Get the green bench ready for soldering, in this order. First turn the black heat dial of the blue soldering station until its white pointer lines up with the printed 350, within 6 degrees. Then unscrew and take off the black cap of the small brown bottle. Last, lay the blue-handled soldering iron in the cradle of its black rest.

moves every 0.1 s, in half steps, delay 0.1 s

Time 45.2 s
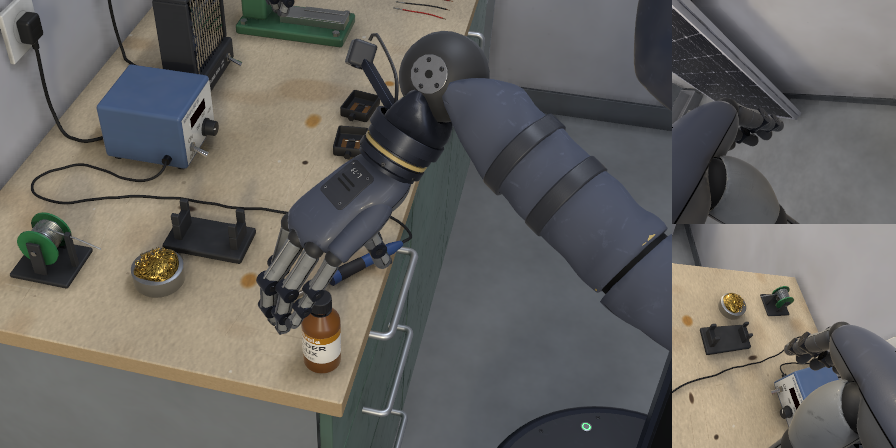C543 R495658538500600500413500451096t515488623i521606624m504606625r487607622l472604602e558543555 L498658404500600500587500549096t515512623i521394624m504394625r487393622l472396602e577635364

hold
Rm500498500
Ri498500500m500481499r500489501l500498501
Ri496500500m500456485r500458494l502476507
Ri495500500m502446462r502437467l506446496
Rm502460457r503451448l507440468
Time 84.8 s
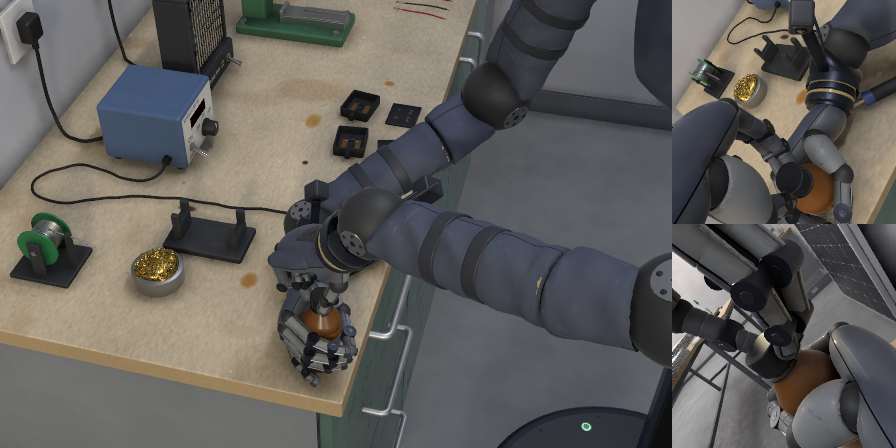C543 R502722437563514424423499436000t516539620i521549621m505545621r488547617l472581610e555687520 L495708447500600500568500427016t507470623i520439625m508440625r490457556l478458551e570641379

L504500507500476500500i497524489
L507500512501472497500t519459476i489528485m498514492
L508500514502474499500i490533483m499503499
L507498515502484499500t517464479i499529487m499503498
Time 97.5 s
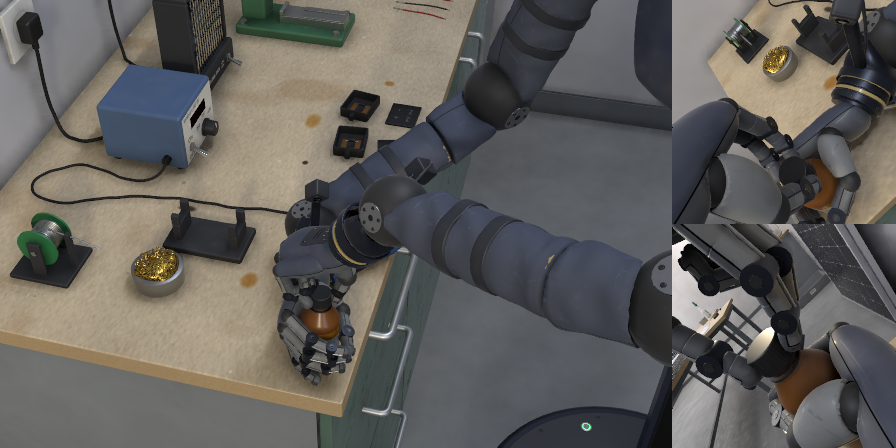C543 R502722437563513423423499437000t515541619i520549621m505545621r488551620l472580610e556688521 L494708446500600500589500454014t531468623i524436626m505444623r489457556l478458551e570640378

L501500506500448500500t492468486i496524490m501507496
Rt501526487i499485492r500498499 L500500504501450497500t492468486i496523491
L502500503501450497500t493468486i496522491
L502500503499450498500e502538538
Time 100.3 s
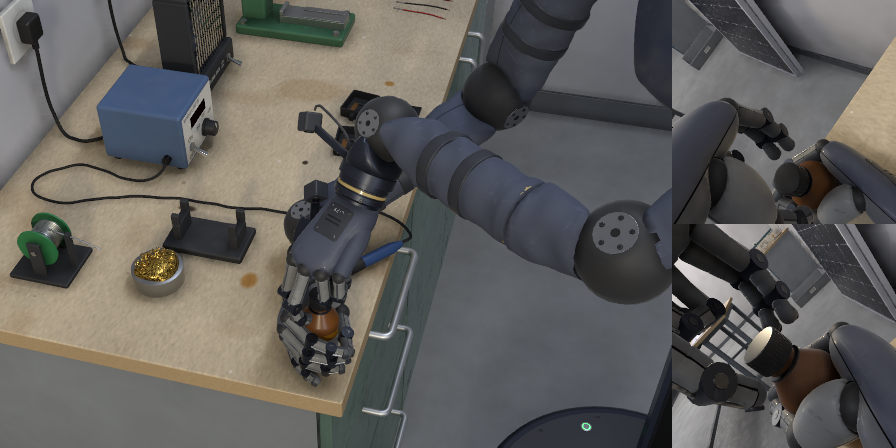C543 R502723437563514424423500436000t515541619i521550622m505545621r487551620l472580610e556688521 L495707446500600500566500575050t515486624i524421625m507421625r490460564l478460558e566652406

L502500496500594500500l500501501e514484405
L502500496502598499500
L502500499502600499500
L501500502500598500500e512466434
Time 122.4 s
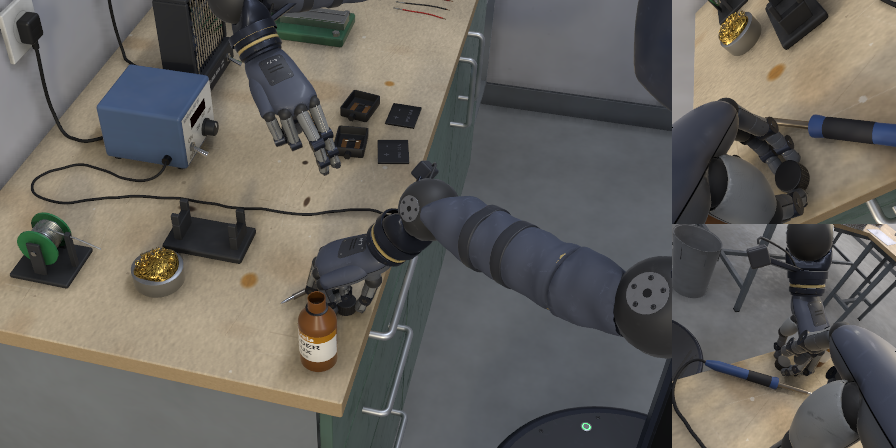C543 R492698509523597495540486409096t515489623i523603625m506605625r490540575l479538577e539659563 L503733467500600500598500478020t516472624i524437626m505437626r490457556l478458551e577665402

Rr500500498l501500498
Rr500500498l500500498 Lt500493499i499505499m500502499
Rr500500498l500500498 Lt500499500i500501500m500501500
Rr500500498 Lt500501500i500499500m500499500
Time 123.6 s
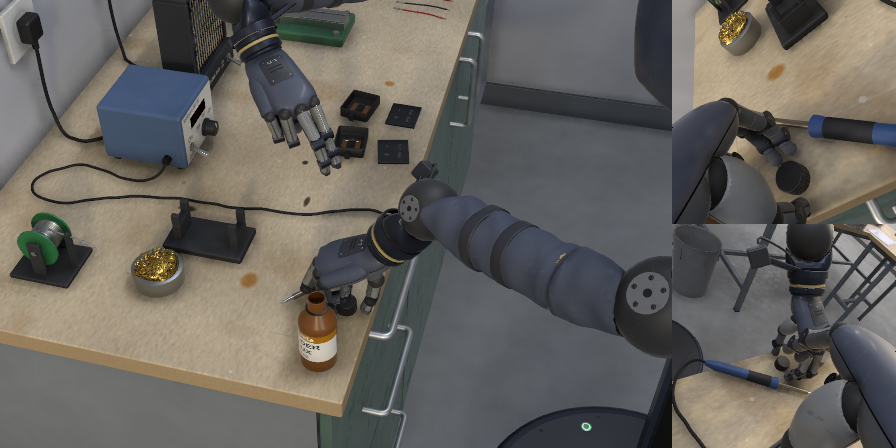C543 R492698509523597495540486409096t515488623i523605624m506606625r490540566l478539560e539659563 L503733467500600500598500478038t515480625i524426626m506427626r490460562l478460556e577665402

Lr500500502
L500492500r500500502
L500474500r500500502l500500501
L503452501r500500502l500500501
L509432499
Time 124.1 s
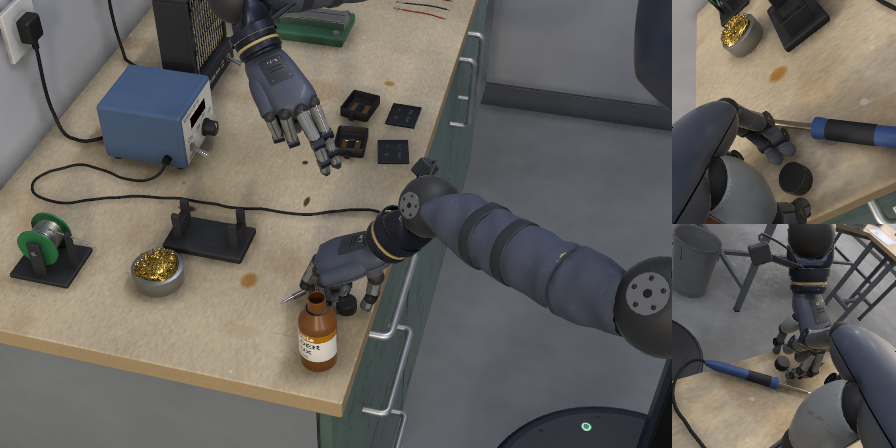C543 R492698509523597495540486409096t515488623i523605624m506606625r490540566l478539560e539659563 L503730467500600500598500478038t515480625i523426626m506427626r490460565l478460558e577664401

R504502495499498503500t500507501i500488501m500492500 L516418500e487474468
R513508487501494509500t500511501i500484501m500487500 L522410498l501501501e486470466
R524514478501490513500t500512501i500486501m500487501 L532408495e492474463
R532518471503488517500t500512500i500488500m500488500 L542414484e498480459
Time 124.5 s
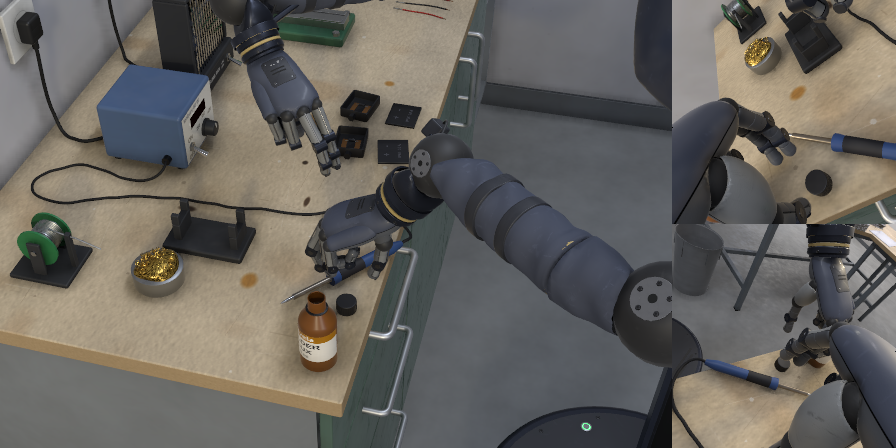C543 R493699508520598495542487410086t515495624i523594625m506599625r490540566l478539560e540659564 L506714468500600500598500478038t515480625i523426626m506427626r490460566l478460559e575660394

R536520467504486518500t500512500i500488500m500488500 L551426469500496500500t500507500i500494500m500493500e508484451
R536522464501486518500t500512500i500489500m500488500 L559444450500494500500t500512500i500488500m500488500e521490438
R535524465500486516500t500512500i500488500m500488500 L566458436499494498500e533494431
R533528466501488513500t500511500i500495500m500488500 L570466427499494498500e542496427
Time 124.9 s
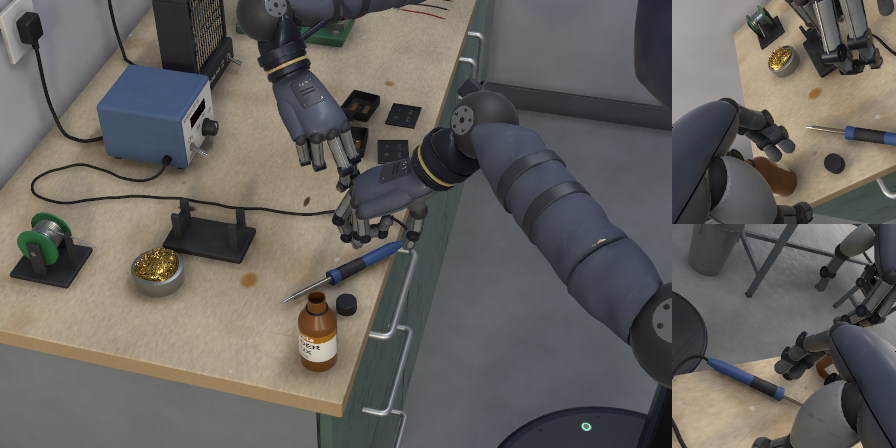C543 R499704501508600499552495415056t515510624i523579625m506583625r490540566l478539560e544661565 L516698461499600500598501481050t515486625i523420626m507420626r490460566l479461560e577657383

R533532466501492509500t500509500i500495500m500495500 L572470426499492498500e549494426
R531536467500498504500t500503500m500496500 L574472425501492497500e553492426
R531538470t500503500 L570472427501494497500e555488429
R528538473t501505499i500497499m500495499r500500499l500501499 L565472430499494498500
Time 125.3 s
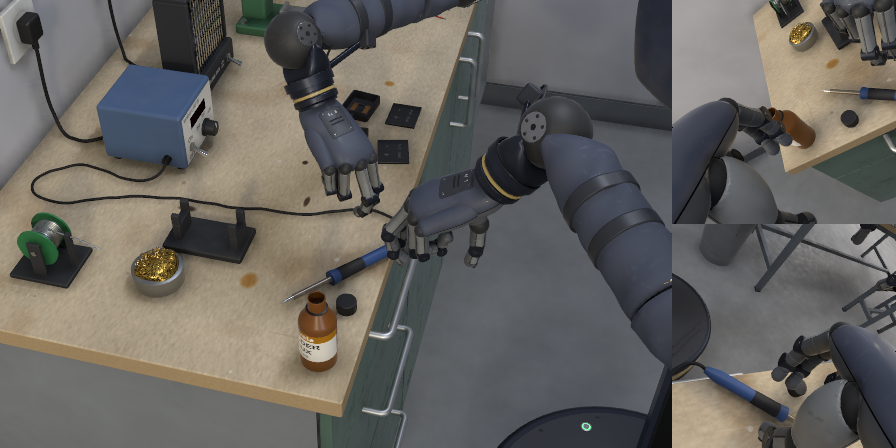C543 R506710494500600500557500418036t515521624i523571626m506573625r490540566l478539560e547665563 L531691446499600500599501486062t515492625i523415626m506415626r490460566l479461560e587655368

R521530478t500502500i501500500m500499500r500499500 L555476441499494498500
R516520483r500499500 L541484459499496498500
R508512490r500500501l501500500 L523492477
Ri500501500 L508498490
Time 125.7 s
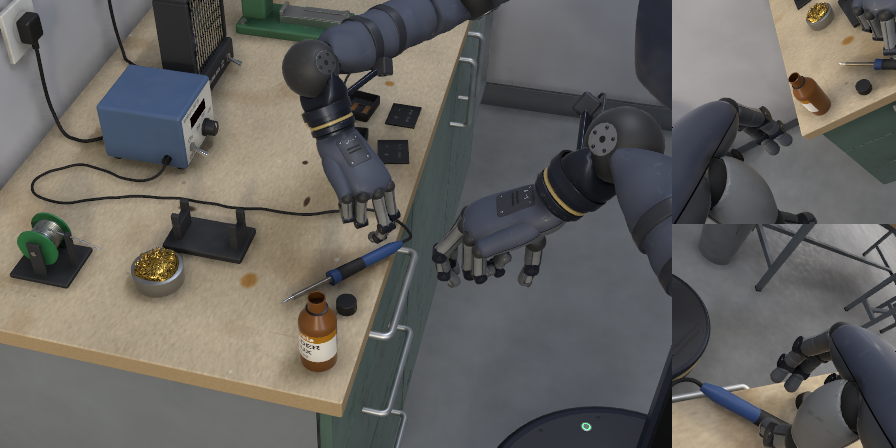C543 R511717489500600500557500418032t515523624i524570625m506570625r490540566l478539559e550668561 L543686433499600500599501490062t515492625i523415626m506415626r490460566l479461560e597653357

R500502500
hold
hold
R501518502
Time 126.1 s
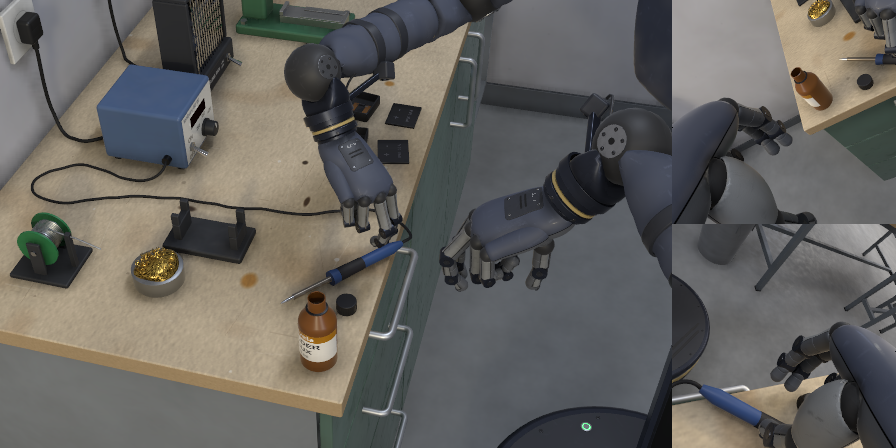C543 R511718489500600500557500418033t515523624i524571625m506571625r490540567l479539559e550669561 L544686432500600500599500490062t515492625i523415626m506415626r490460566l479461560e598653355

R501536502
R500548500
R498550501
R498544501
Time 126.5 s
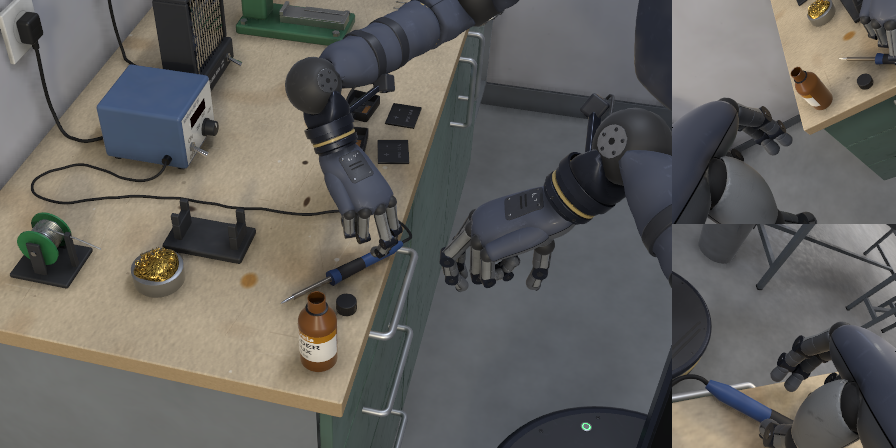C543 R511724489501600500557500418033t515523624i524571625m506571625r490540567l479539559e551670559 L544686432500600500599500490062t515492625i523415626m506415626r490460566l479461560e598653355

R500534500
R500522500
R500514500
hold
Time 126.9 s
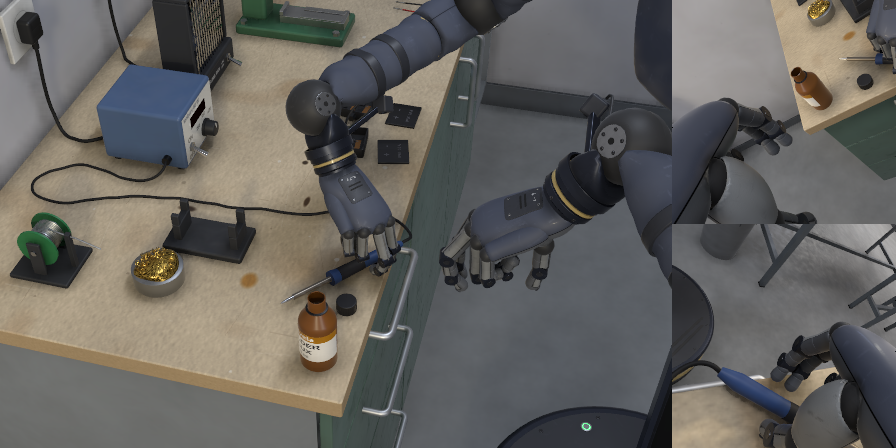C543 R511732489501600500557500418033t515523624i524571625m506571625r490540567l479539559e552672557 L544686432500600500599500490062t515492625i523415626m506415626r490460566l479461560e598653355

hold
Rt500505500i500496500m500496500
Rt500506500i500495500m500495500
Ri500495500m500495500
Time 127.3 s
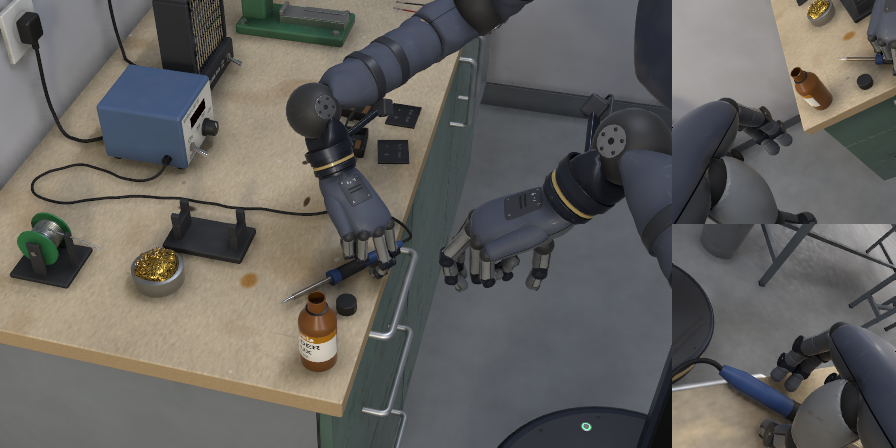C543 R511733489500600500557500418031t515524624i524570625m506570625r490540567l479539559e552672557 L544686432500600500599500490062t515492625i523415626m506415626r490460566l479461560e598653355

Rt500505500i500495500m500495500
Rt500504500i500495500m500495500
Rt500504500i500495500m500495500
Rt500505500i500495500m500495500
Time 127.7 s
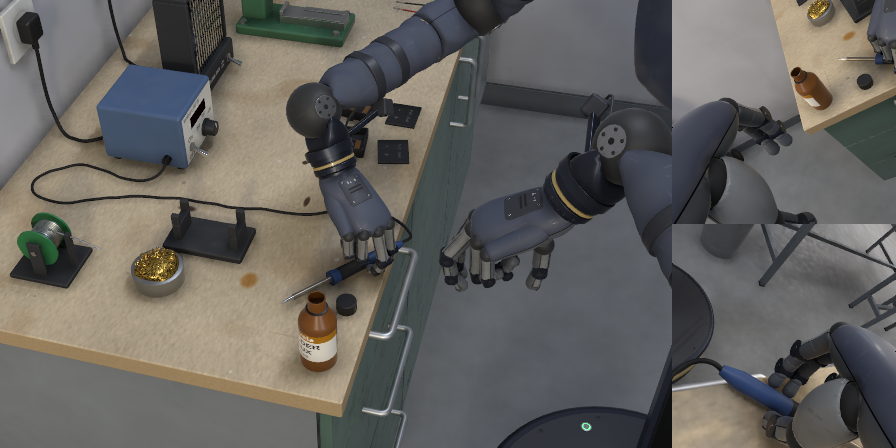C543 R511733489500600500557500418017t515531625i524563625m506563626r490540567l479539559e552672557 L544686432500600500599500490062t515492625i523415626m506415626r490460566l479461560e598653355

Rt500500499i500494500m500499500
Rt500503499i499498499m500498499r500500499
R500502500t501509497i499497498m500495497r500500498l500500499
R500500500t502516496i499496498m500494497r500500497l500500497
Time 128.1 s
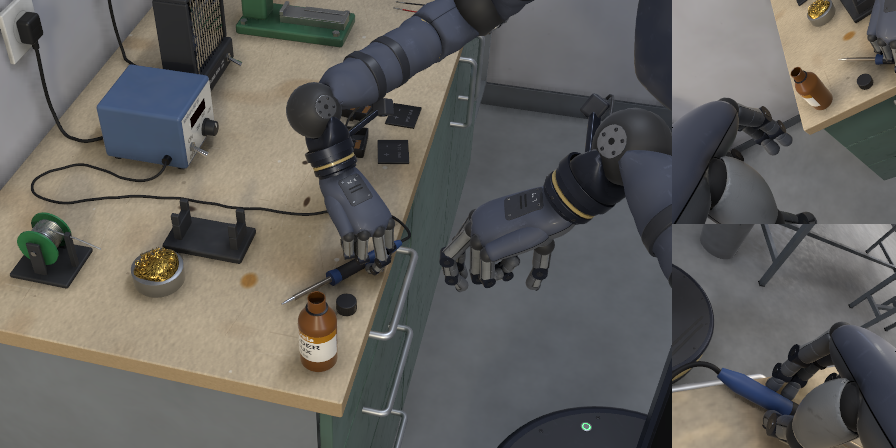C543 R511733489500600500557500418014t515531624i524559626m506561626r490540566l479539559e552672557 L544686432500600500599500490062t515492625i523415626m506415626r490460566l479461560e598653355

R503488498t502516495i499494498m500493497r500500497
R506474499r500500497l501500497
R506460499m499493497r500500497
R504452500r500500497l501501498
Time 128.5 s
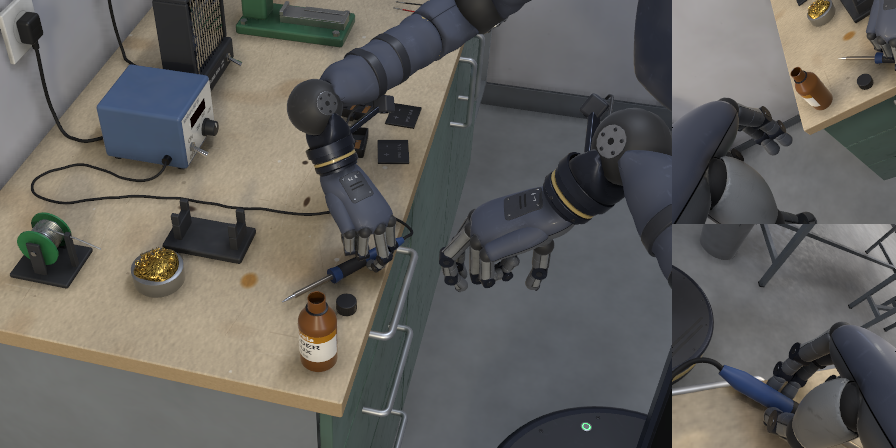C543 R512730489500600500557500418012t515533624i524560625m507560625r490540563l479540556e552672558 L544686432500600500599500490062t515492625i523415626m506415626r490460566l479461560e598653355

R503452501r500500497l500500498
R502458499
R500468500t501513496r500501497l500500498
R500478500
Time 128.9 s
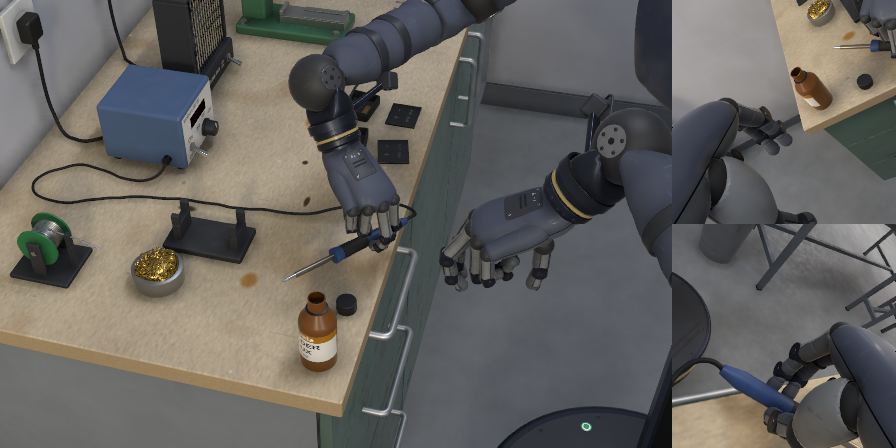C543 R512721489500600500557500418012t515533624i524560625m506560625r490540559l479540554e551669561 L544686432500600500599500490062t515492625i523415626m506415626r490460566l479461560e598653355

hold
R502496499r499501499l500501499
hold
hold
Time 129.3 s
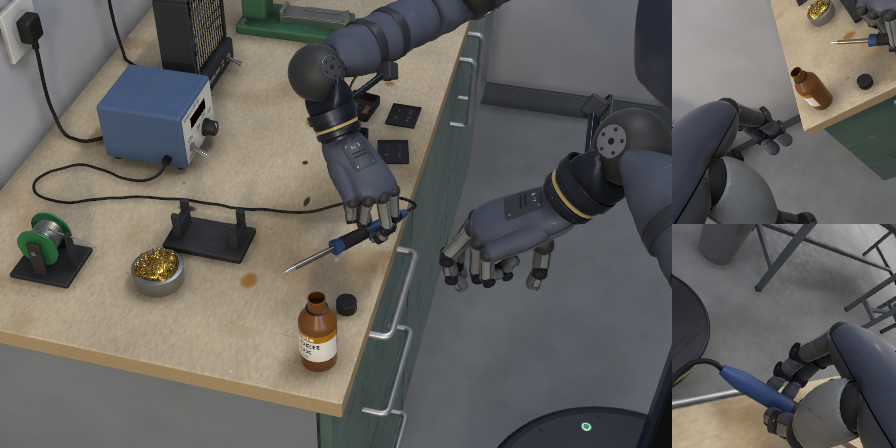C543 R512718489500600500557500418012t515533624i524560625m506560625r490541557l479541552e551668561 L544686432500600500599500490062t515492625i523415626m506415626r490460566l479461560e598653355

R485492502500508500500r500501499l500501499
R470486504500520500500
R458480507500528500500
R452476510500532500500
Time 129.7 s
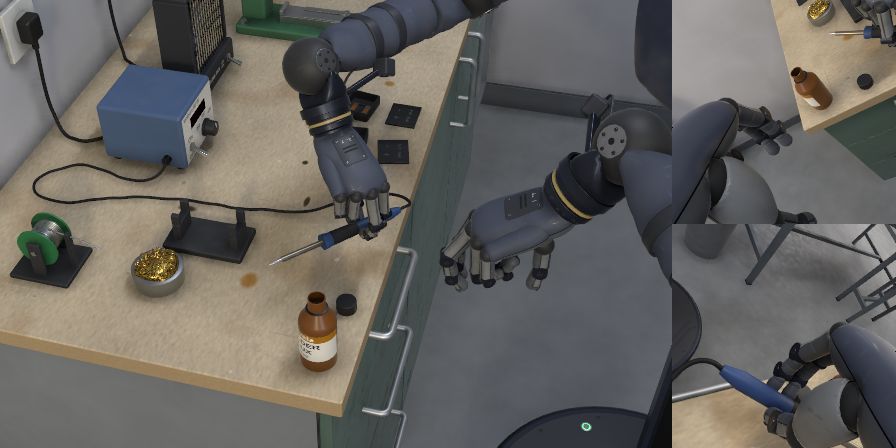C543 R508716489501600500549500413012t515533624i524560625m506560625r490542556l478542551e550668562 L544686432500600500599500490062t515492625i523415626m506415626r490460566l479461560e598653355

R450474510501536502500
R447476509501536502500
R441480510500534500500
R429484515498534501500
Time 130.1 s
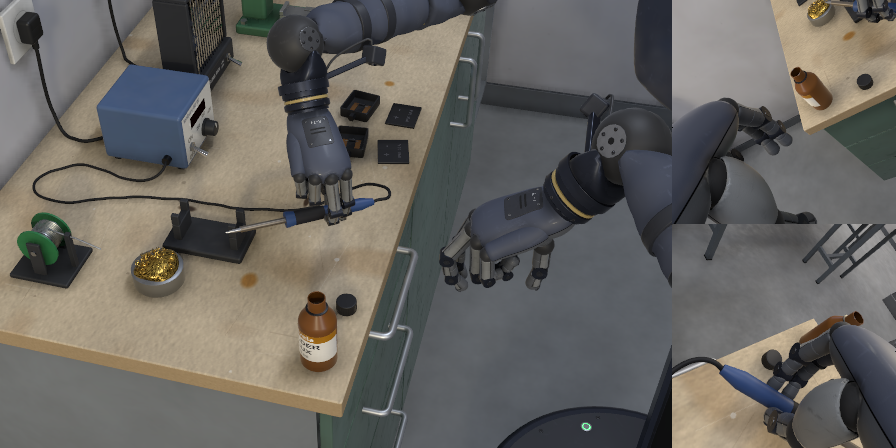C543 R497711491500600500525500403012t515533624i524560625m506560625r490542556l478542551e549667562 L544686432500600500599500490062t515492625i523415626m506415626r490460566l479461560e598653355

R420494518501534502500
R409500520501534502500
R403504522500534500500
R401504523500534500500
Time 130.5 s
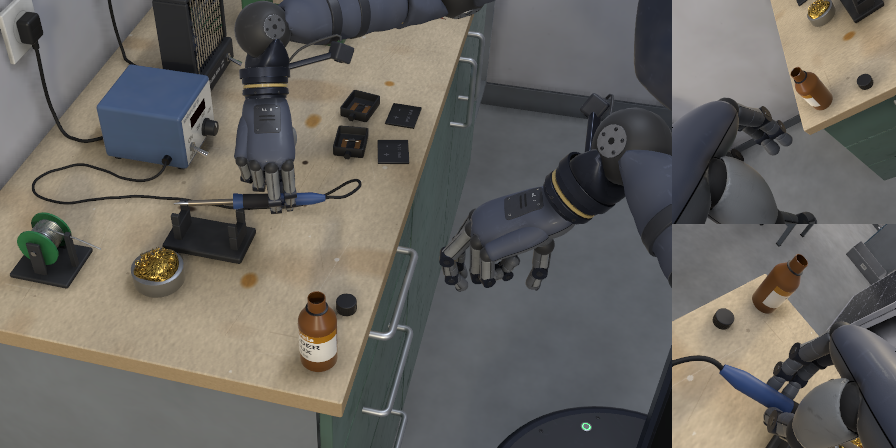C543 R479710495501600500500500400012t515533624i524560625m506560625r490542556l478542551e544666559 L544686432500600500599500490062t515492625i523415626m506415626r490460566l479461560e598653355

R408504521501532502500
R419504517501528502500
R440502513501520502500
R463500508501512502500
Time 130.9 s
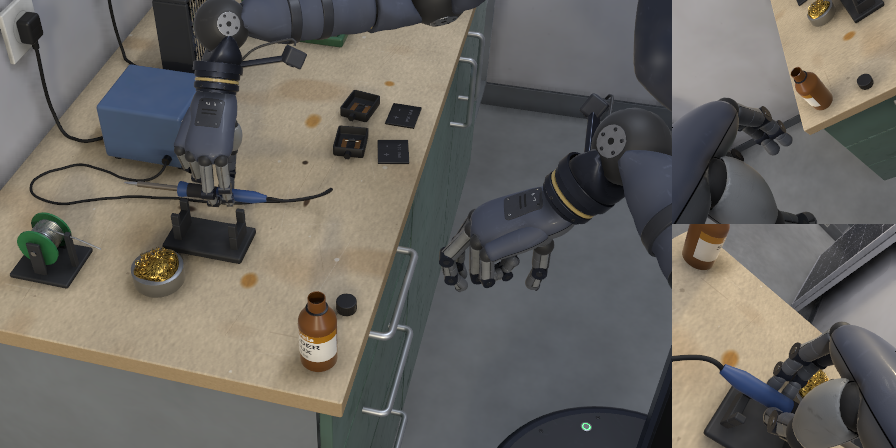C543 R460711500501600500478500402012t515533624i524560625m506560625r490542556l478542551e536665553 L544686432500600500599500490062t515492625i523415626m506415626r490460566l479461560e598653355

R483500503
R496500500499502503500 L503500501
hold
hold
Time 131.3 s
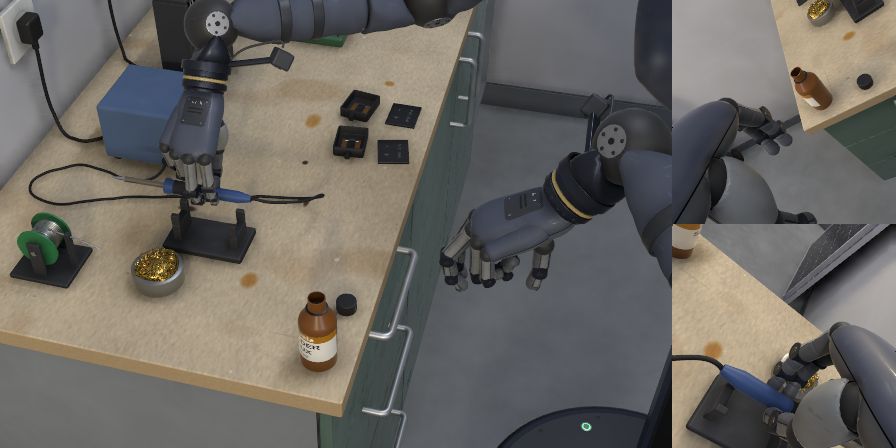C543 R457711500500600500474500403012t515533624i524560625m506560625r490542556l478542551e534665551 L544686432500600500599500490062t515492625i523415626m506415626r490460566l479461560e598653356

R500498500
R500508500
R500524500
R500536500
R498540501
